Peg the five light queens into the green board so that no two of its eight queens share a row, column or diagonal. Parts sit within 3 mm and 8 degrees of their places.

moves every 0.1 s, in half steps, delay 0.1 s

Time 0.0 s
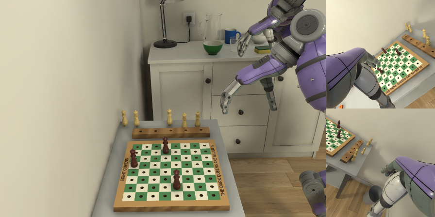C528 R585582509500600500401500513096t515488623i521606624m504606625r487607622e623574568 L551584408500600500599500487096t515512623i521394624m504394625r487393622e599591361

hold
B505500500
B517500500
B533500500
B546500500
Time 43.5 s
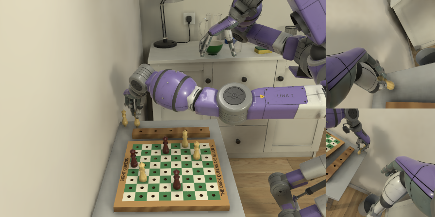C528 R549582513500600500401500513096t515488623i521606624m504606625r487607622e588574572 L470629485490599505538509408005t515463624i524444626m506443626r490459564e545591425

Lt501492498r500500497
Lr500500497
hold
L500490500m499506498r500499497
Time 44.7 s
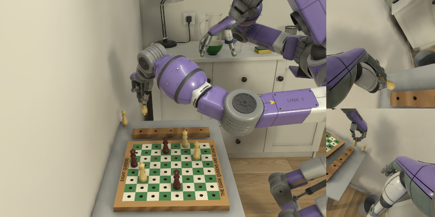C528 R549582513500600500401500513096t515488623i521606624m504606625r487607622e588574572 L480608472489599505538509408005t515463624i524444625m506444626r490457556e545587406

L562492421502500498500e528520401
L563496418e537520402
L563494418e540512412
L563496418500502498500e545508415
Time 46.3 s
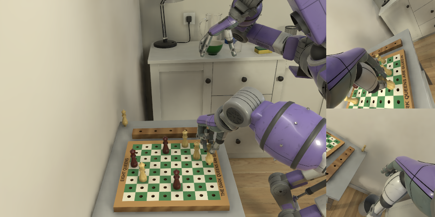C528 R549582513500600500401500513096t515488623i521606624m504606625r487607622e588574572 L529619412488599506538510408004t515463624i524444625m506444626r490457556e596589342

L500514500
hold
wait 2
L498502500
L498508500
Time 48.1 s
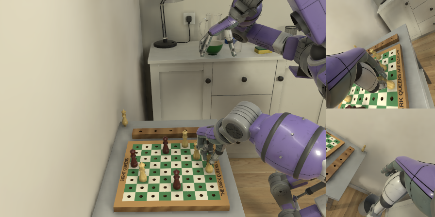C528 R549582513500600500401500513096t515488623i521606624m504606625r487607622e588574572 L528626412489599506538510408005t515464625i524444625m506444626r490457556e598590341

hold
Lt500494498i499503499m500505498
Lt500498499i500501499m500502499
Lt500501500i500499500m500499500
Lt500501500i500499500m500498500
Lt500502500i500498500m500498500
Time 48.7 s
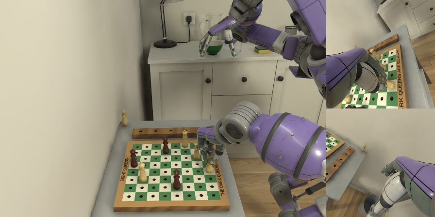C528 R549582513500600500401500513096t515488623i521606624m504606625r487607622e588574572 L528626412489599506538510408006t515465625i524444625m506443626r490457556e598590341

Lt500502500i500497500m500497500
Lt500505500i500494500m500494500r500501501
Lt500510500i500489500m500490500r500501505
Lm500491500r500503506
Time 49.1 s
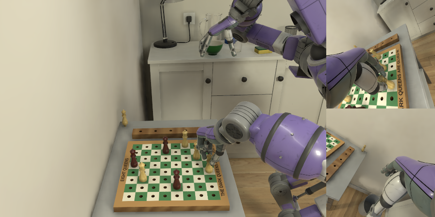C528 R549582513500600500401500513096t515488623i521606624m504606625r487607622e588574572 L528626412489599506538510408020t515471625i524436625m506436626r490458558e598590341

Lr500502507
Lr500501505
hold
L500498500
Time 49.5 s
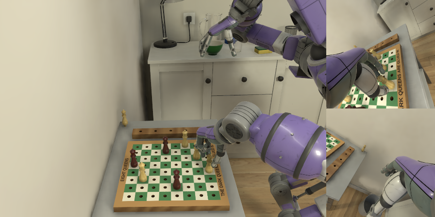C528 R549582513500600500401500513096t515488623i521606624m504606625r487607622e588574572 L528626412489599506538510408031t515476625i524431625m506430626r490460565e598590341

L498482502500500502500r500500501
L495462507
L479446523499500506500e464506515
L462442544495500509500e432516532
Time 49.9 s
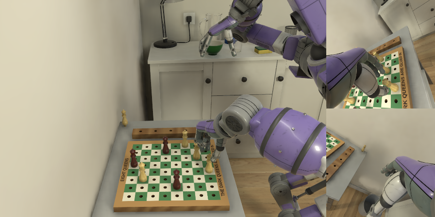C528 R549582513500600500401500513096t515488623i521606624m504606625r487607622e588574572 L527621413487599506538510408031t515476625i524431625m506430626r490460566e597590341

L446462564495500509500e414526546
L436484576495498511500
L431494580496498513500
L431498580495500511500
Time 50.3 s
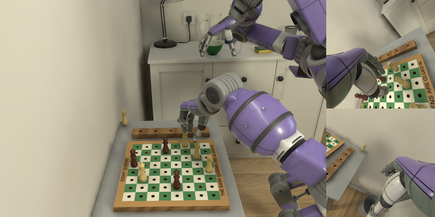C528 R549582513500600500401500513096t515488623i521606624m504606625r487607622e588574572 L514614428480598502538510408031t515476625i524431625m506430626r490460566e580594351

L431500580493500511500
L429500583494498513500
L429500583496498513500
L431500580496500513500
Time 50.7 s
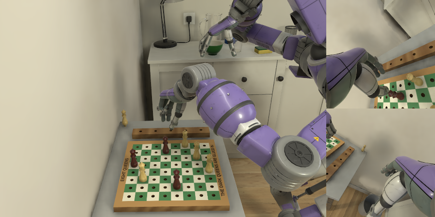C528 R549582513500600500401500513096t515488623i521606624m504606625r487607622e588574572 L498613445473596498537508408031t515476625i524431625m506430626r490460566e562597368

L431502580496500513500e453490581
L429502583496500513500
L429500583496498513500
L431500580496498513500
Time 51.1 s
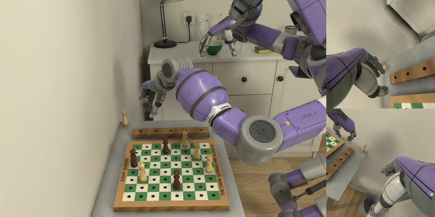C528 R549582513500600500401500513096t515488623i521606624m504606625r487607622e588574572 L481613465464593494537508407031t515476625i524431625m506430626r490460566e549595392

L431500580496500513500
L429504581496500513500
L432510576496500513500
L441520567496500513500
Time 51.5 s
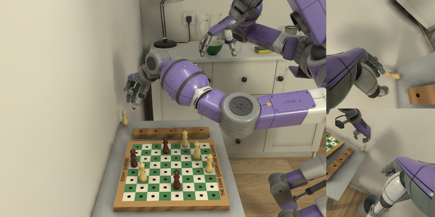C528 R549582513500600500401500513096t515488623i521606624m504606625r487607622e588574572 L465613482458590490537507407031t515476625i524431625m506430626r490460566e545590415

L460530544
L479532521
L490522503501498504500
hold
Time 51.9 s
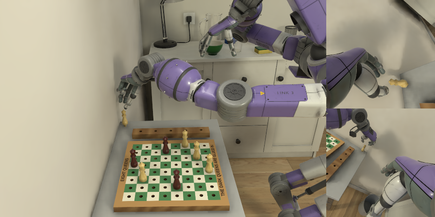C528 R549582513500600500401500513096t515488623i521606624m504606625r487607622e588574572 L460619488455588489537507407031t515476625i524431625m506430626r490460566e545589426

hold
hold
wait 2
L500512500
L500522500500502500500
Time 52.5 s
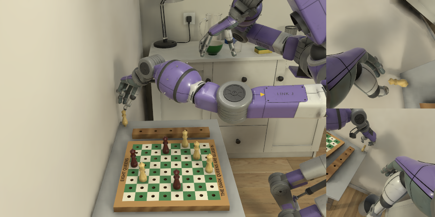C528 R549582513500600500401500513096t515488623i521606624m504606625r487607622e588574572 L459619488454588489537508407031t515476625i524431625m506430626r490460566e545590425

L500532498
L500534498
L500530500
L500522500
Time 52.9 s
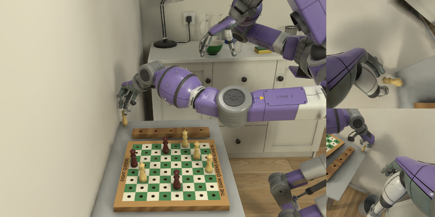C528 R549582513500600500401500513096t515488623i521606624m504606625r487607622e588574572 L459626488454588489536508407031t515476625i524431625m506430626r490460566e546594425

L500512500
hold
L500500500
hold
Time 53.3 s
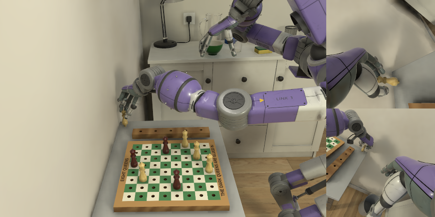C528 R549582513500600500401500513096t515488623i521606624m504606625r487607622e588574572 L459628488454588489536508407031t515476625i524431625m506430626r490460566e546595425

Lt500496500i500502501m500504500
Lt500494500i500504501m500506500
Li500505500m500506500
Lt500495500i500507500m500506500
Lt500495500i500507500m500506500
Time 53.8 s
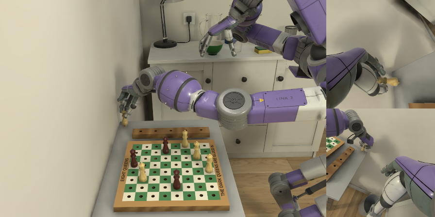C528 R549582513500600500401500513096t515488623i521606624m504606625r487607622e588574572 L459628488454588489536508407019t515470625i524436626m506437626r490460566e546595425

Lt500495500i500507500m500506500
Lt500495500i500507499m500506499
Lt500500499i500507499m500507499
Li500506499m500501499
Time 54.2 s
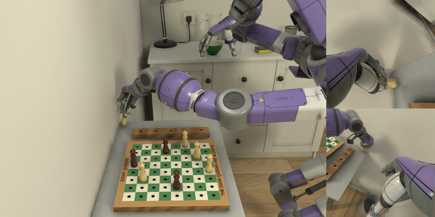C528 R549582513500600500401500513096t515488623i521606624m504606625r487607622e588574572 L459628488454588489536508407007t515466625i524445626m506444626r490460566e546595425

Lt500495498i499501499m500501499
Lt501489498i499501499m500502499r500500498
Lt501490499i499500500r500500497
Lt501493499r500500497
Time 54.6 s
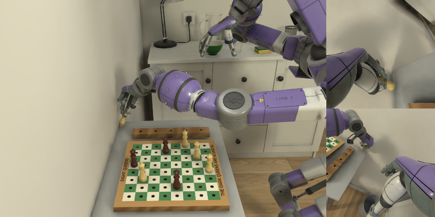C528 R549582513500600500401500513096t515488623i521606624m504606625r487607622e588574572 L459628488454588489536508407005t515464624i524444626m507444626r490460564e546595425

L500498500i499504499m499505498r500500497
L502482498m499505497r500500497
L503460492i499504498r500500497
L506440471501498496500r500499497e495468466
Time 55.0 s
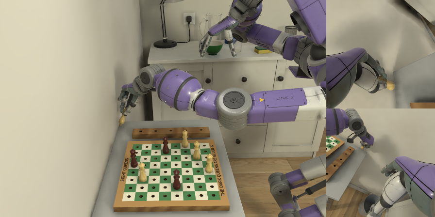C528 R549582513500600500401500513096t515488623i521606624m504606625r487607622e588574572 L460624487454588489536508407005t515464625i524445626m506444625r490460560e546593424

L513432448503496494500
L519438423505494493500t501493498
L526458410505494491500i499504499r500499498
L526472399507494489500t500492498m500505498
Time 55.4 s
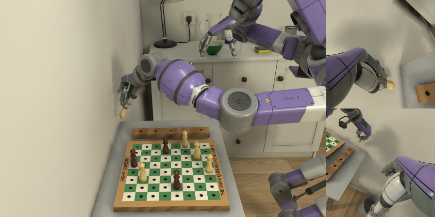C528 R549582513500600500401500513096t515488623i521606624m504606625r487607622e588574572 L463612475457590490540509409005t515464625i524445625m506444625r490459558e545590413

L526482395506494487500r500499498
L527486393506494487500r500499499
L528484395505494489500
L528486395505492489500e527498421
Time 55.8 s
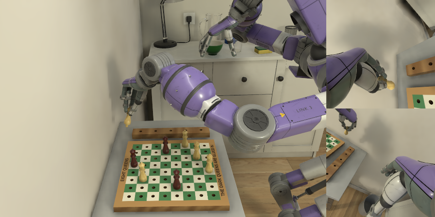C528 R549582513500600500401500513096t515488623i521606624m504606625r487607622e588574572 L470608452465593493544510411005t515464625i524445626m506444625r490457556e548591393

L527486393507492489500e532496423
L527486393507494489500e533496431
L528486395507494489500e535498436
L528486395506494487500e538494440
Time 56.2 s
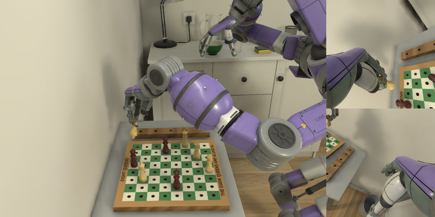C528 R549582513500600500401500513096t515488623i521606624m504606625r487607622e588574572 L477604427473596496550511414005t515464625i524445626m506444625r490457556e557591373

L527486393504494487500
L526488395505492489500
L526498399507492489500
L525518402507492489500
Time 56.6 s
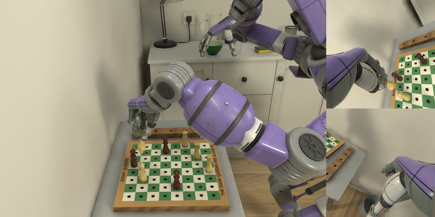C528 R549582513500600500401500513096t515488623i521606624m504606625r487607622e588574572 L483602407480598499555510417005t515464625i524445626m506444625r490457556e564590364

L522542410505494489500
L517568433505494491500
L511580460503496494500
L503566481501498496500
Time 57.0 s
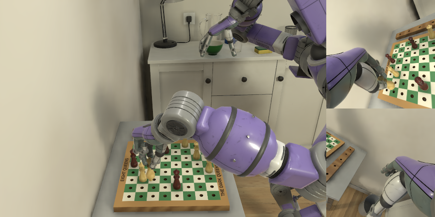C528 R549582513500600500401500513096t515488623i521606624m504606625r487607622e588574572 L488613390487599502560510420005t515464625i524445626m506444625r490457556e573593356

L501544494
L500522500
L500506500
hold
